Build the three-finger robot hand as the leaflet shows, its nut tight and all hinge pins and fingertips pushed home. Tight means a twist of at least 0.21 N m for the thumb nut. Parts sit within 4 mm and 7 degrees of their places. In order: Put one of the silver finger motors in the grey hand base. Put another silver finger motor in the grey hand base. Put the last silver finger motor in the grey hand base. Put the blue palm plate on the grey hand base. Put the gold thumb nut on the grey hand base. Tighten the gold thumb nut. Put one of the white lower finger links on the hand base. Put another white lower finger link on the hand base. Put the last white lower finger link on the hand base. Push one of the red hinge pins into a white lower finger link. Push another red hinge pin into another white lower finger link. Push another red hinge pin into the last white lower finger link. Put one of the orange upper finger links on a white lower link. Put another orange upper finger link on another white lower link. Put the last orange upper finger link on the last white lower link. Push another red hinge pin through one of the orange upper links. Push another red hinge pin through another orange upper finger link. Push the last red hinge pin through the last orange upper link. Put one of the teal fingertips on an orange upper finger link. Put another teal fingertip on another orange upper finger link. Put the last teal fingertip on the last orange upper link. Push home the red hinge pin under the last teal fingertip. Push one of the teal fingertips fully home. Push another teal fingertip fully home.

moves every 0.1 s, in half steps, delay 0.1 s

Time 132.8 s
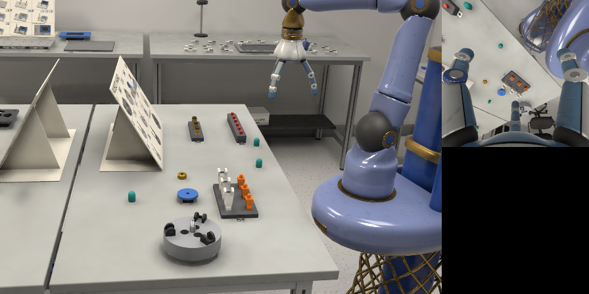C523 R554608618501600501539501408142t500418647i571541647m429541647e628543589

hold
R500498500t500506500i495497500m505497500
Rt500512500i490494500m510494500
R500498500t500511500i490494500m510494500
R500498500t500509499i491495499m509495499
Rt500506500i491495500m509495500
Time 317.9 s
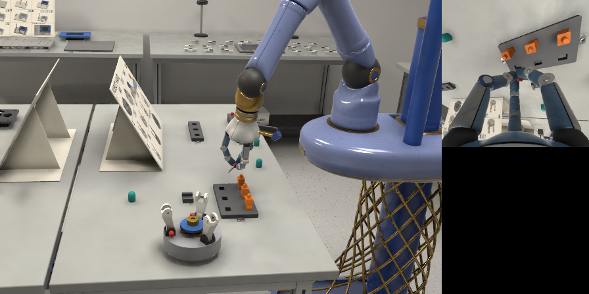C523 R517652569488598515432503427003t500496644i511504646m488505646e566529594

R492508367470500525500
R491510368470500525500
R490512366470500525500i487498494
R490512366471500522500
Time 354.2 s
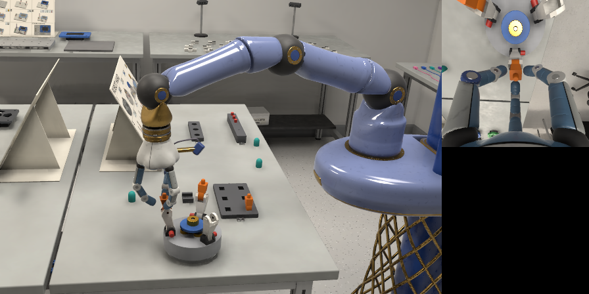C523 R471642503506600499472501404034t500473646i523514646m481511645e538568546

R498490501m496502501
R499472503
R503454505
R512446512501504502500
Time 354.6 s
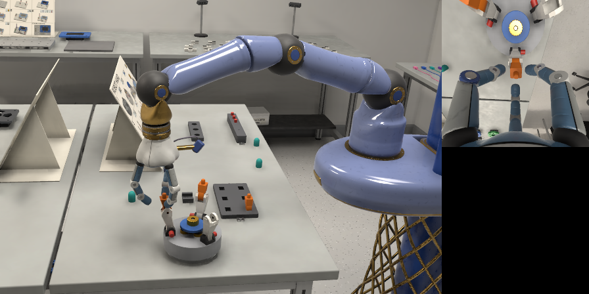C523 R471638504506600499472501404039t500472647i524514646m476514646e539566546

R523452523501512502500
R540464539500524500500
R556474555502540499500
R570482570502556499500
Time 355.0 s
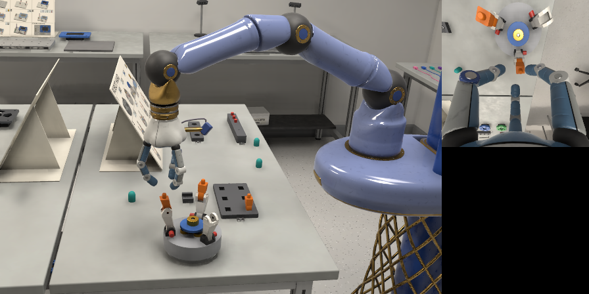C523 R477630510504600499460501408040t500472647i524514646m476514646e546548553

R581492580503570501500
R590506591504578500500
R596518594503582498500
R598530593502584499500
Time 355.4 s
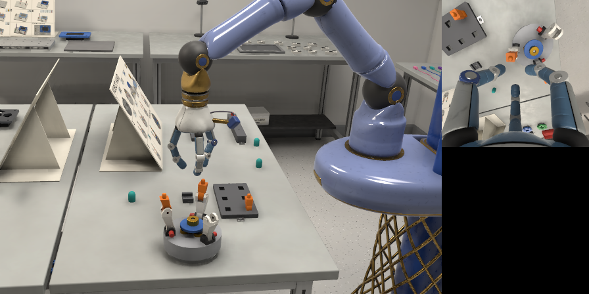C523 R493629527503600499420501439040t500472647i524514646m476514646e561530561

R593538589503584501500
R587546587503586501500
R579554581502580499500
R568562571502574499500
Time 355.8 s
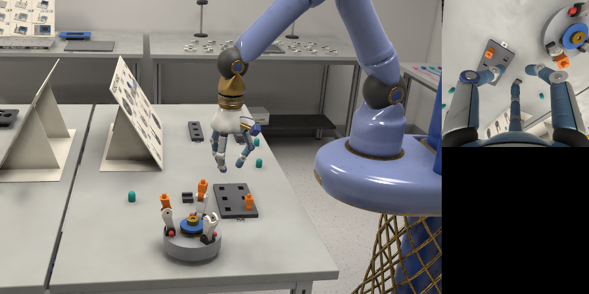C523 R512638546500600498400500496040t500472647i524514646m476514646e572522565

R553568557502560499500
R537572538502542499500
R522576524502526499500
R511576510
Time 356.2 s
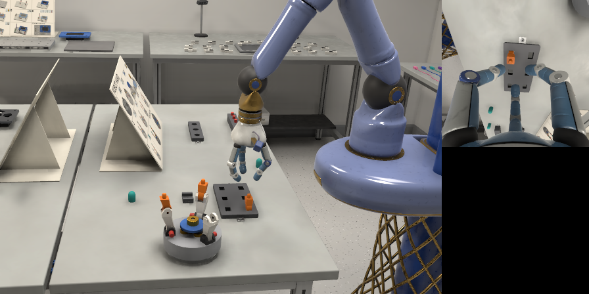C523 R521653558501600499406501535040t500472647i524514646m476514646e567525564

R504566502
R502550499
R500532500499500503500
R500516500
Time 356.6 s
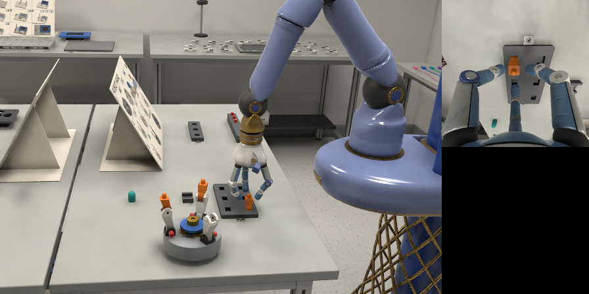C523 R522665558501600499407501537040t500472647i524514646m476514646e558531563

R500506500
R500502500500500500500
hold
hold
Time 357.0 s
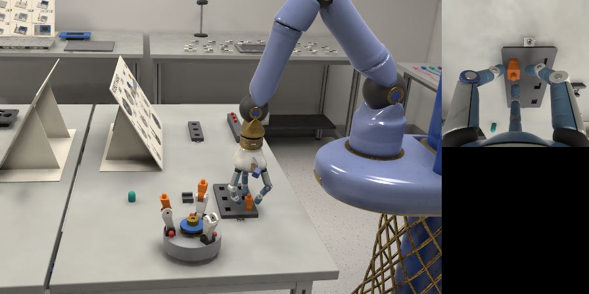C523 R522667558500600499407500537040t500472647i524514646m476514646e558532563

R501498502t500503499i499499500m501499500
R503496501500498500500t500509499i494496500m506497500
Rt500513500i490494500m510494500
Ri490494500m510494500
Rt500502499i496497498m504498498
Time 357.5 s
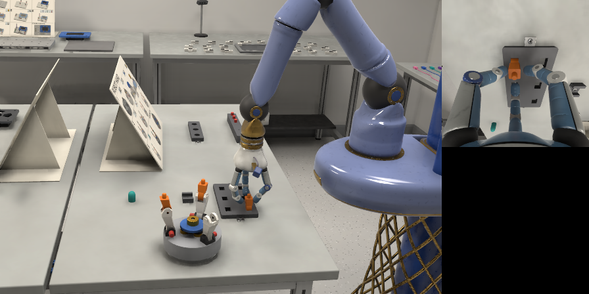C523 R523667558500600499407500537024t500482647i518510647m482510647e558531563

Rt500504497i493495496m506497497
Rt500507495i490493494m508496495
Ri492494495
Rt500508497i492493496
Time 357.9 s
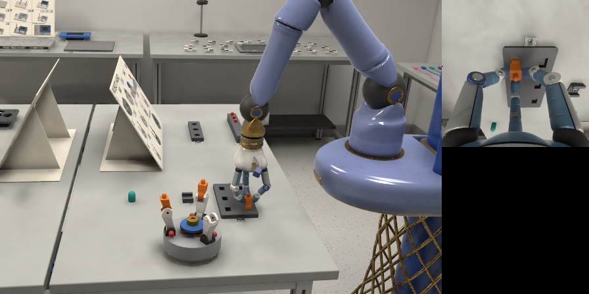C523 R523667558500600499407500537015t500483645i515510646m490506643e558531563

R500496500
R500482500m501499500
R498466501500498500500i493492496
R499450498500488500500
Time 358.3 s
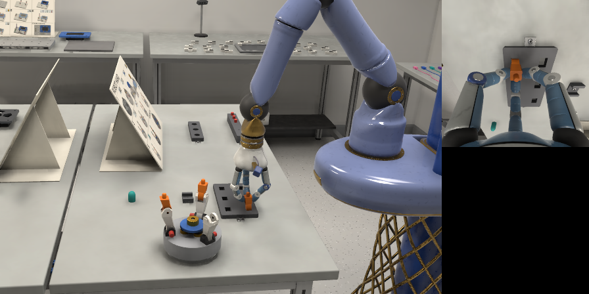C523 R523664558500600499407500536013t500483646i515510646m492505642e561529563

R496442493502476499500
R493440485502456496500
R490442476504438495500
R489448469503426493500i494490496
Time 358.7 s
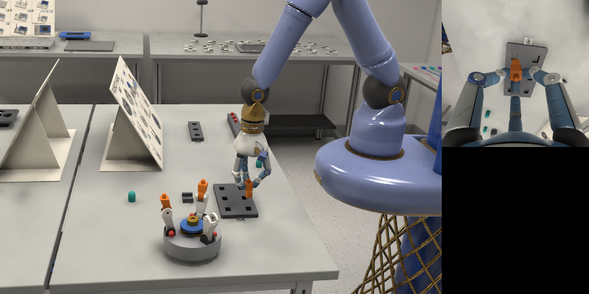C523 R522652556501600500401501513013t500483646i514510646m492505642e569523565

R488454465503420493500
R487460463501418495500
R485464460500416493500
R484466458501418490500
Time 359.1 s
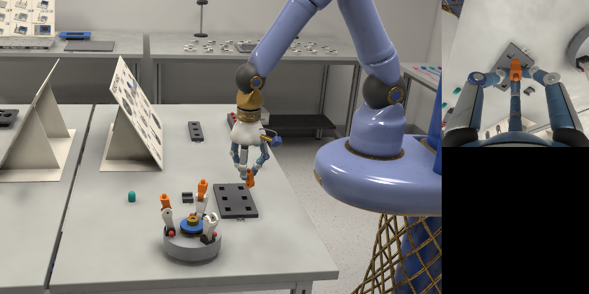C523 R520643548504600504410505457013t500483646i515510646m492505642e571522566

R483470456501418490500
R484472454499416491500
R484474454499418491500t500507497m501499498
R481476453498418489500
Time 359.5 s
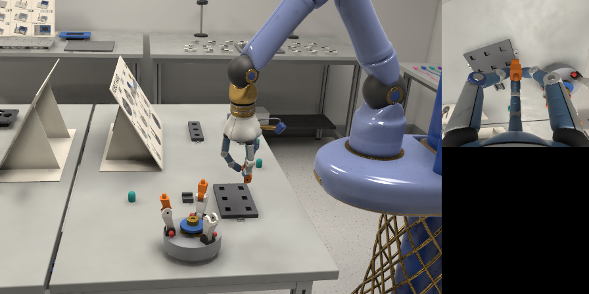C523 R518637538507599508451510413013t500483646i515510646m492505642e568524566

R480478451497418488500
R478480448497418488500
R480482447496420489500i494490495m501500500
R480482447496418489500
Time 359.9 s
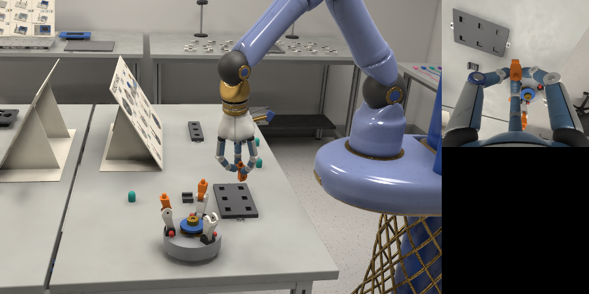C523 R514632528510599512510511401013t500483646i515510646m492504641e562528564

R481484449495418487500
R481486449496416486500
R481488449493418485500
R481490449493418485500
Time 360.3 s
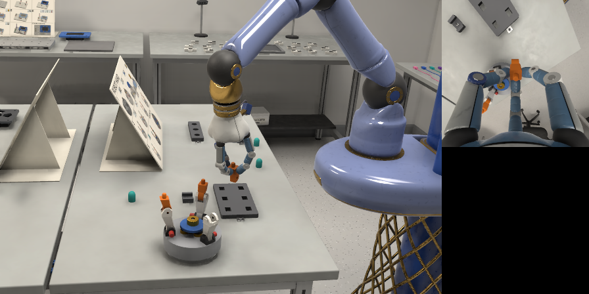C523 R511629518512598515564504424013t500483646i516509646m492505641e555535560

R479492450493418485500
R478494448492420484500
R479498445491420482500
R479502445492424484500
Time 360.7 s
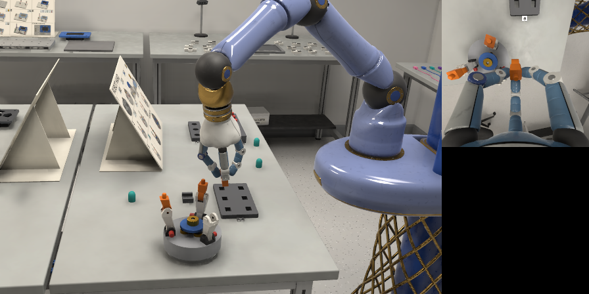C523 R507627508514597518596491472013t500483646i516509646m493505641e547545555

R479508445493430485500
R481516449493444488500
R483526456495462491500
R489530474498478497500i494490496m500499500
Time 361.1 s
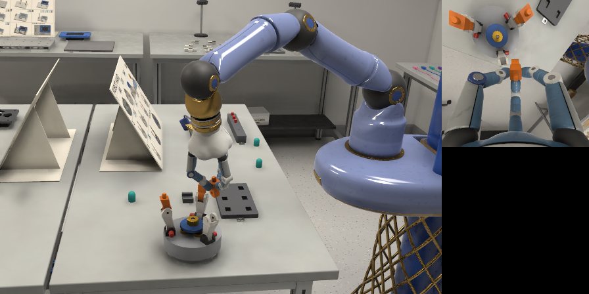C523 R502629498516597520596480518013t500483646i516509646m493505641e543559545

R496530489
R501520497498498501500
hold
R500502500i492491495m501500500
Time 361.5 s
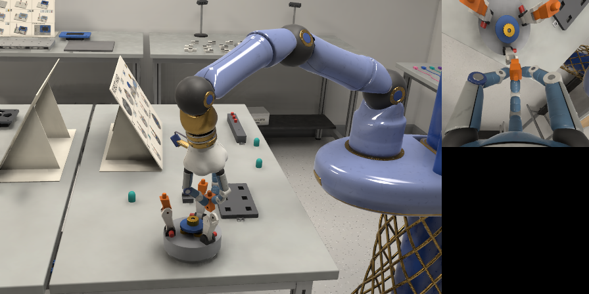C523 R501634495516597521595479524013t500483646i516509646m492504642e542562543

hold
R500500500
hold
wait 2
R499506498506506494500
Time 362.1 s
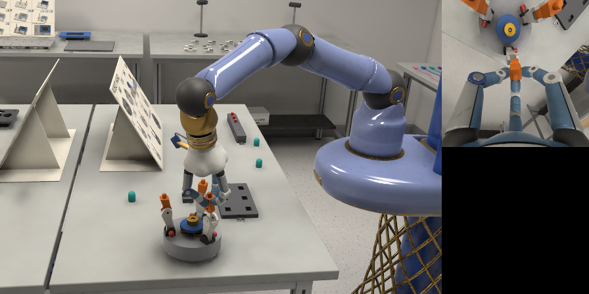C523 R501634495516597520595480524013t500483646i516509646m493504642e542562543

R497512495510512489500
R499514494
R501508497
R502502499
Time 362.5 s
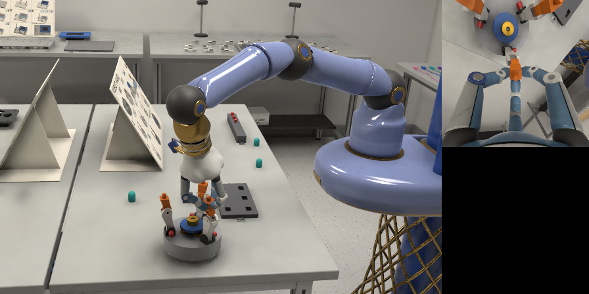C523 R501636495521595524595474518013t500483646i516509646m493504642e541569538

R498500497
hold
R499500498498502504500
R501502502493502509500
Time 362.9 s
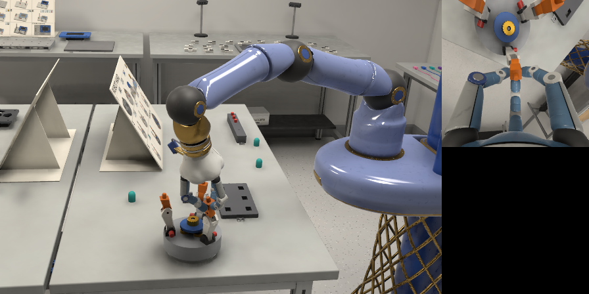C523 R501637494520595523595475518013t500483646i516509646m493504642e541569538

R502500503490500511500
R506500506487500513500
R507502508486500515500
R508502509486500515500
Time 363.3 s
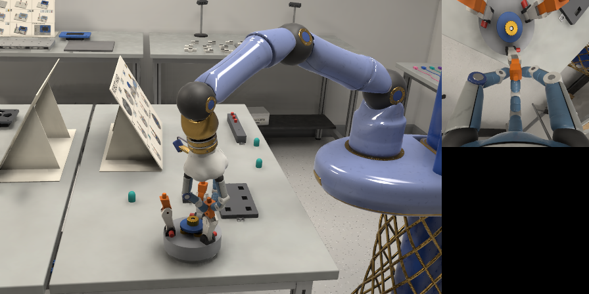C523 R501637495511598515597486519013t500483646i516509646m493504642e542558546

R507502508488500512500
R505500504492500507500
hold
R500500500
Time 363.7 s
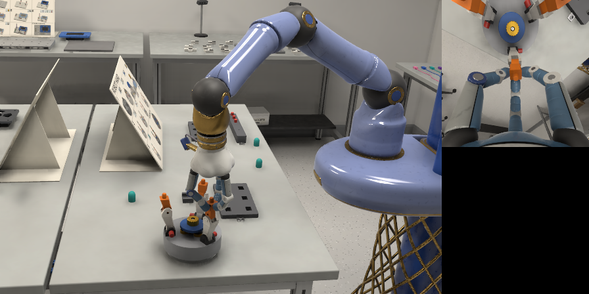C523 R502638496506599510598492520013t500483646i516509646m493504642e544552551

hold
hold
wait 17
Ri492492496
hold
